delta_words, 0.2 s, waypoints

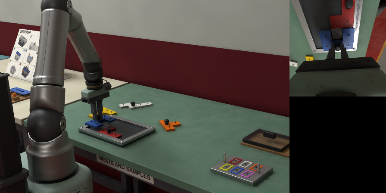R -231 640 1729, 0 100 0, -68 0 -73, 16. Camera 695, -2 31 95, 100 6 0

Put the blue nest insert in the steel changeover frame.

R down 5 close 16
